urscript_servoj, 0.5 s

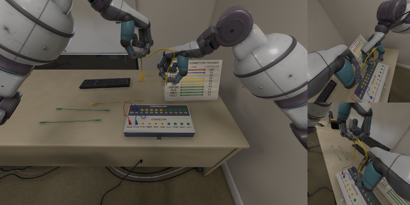R joints 88 44 -39 122 82 -80 33, 613 -52 365, -19 30 -93, 77 64 5, 0, tips 24 43 133, 27 69 135, 9 56 78. L joints 103 38 -43 117 83 -92 34, 629 42 454, -13 -14 -98, -76 65 0, 0, tips 24 -47 133, 28 -64 135, 9 -56 79. Torso joints 414. Base. Head 0 45. Camera 225 -1 628, 71 0 -71, 0 -100 0
servoj([1.5356, 0.7699, -0.6861, 2.1302, 1.4365, -1.3988, 0.5733]) # right
rq_move(255) # right
set_thumb([0.024, 0.043, 0.133]) # right
set_index([0.027, 0.069, 0.135]) # right
set_middle([0.009, 0.056, 0.078]) # right
servoj([1.8038, 0.6719, -0.7580, 2.0396, 1.4483, -1.5987, 0.5896]) # left
rq_move(255) # left
set_thumb([0.024, -0.047, 0.133]) # left
set_index([0.028, -0.064, 0.135]) # left
set_middle([0.009, -0.056, 0.079]) # left
set_torso([0.414])
set_base([0.000, 0.000, 0.0000])
set_head([-0.0009, 0.7868])

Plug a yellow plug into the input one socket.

servoj([1.7350, 0.6853, -0.6613, 2.0506, 1.5439, -1.5307, 0.6332]) # right
set_thumb([0.026, 0.054, 0.127]) # right
set_index([0.030, 0.057, 0.129]) # right
servoj([1.6654, 0.6657, -0.7384, 2.0263, 1.5142, -1.4889, 0.5404]) # left
set_thumb([0.025, -0.052, 0.131]) # left
set_index([0.029, -0.059, 0.133]) # left
set_base([0.000, 0.000, 0.0003])
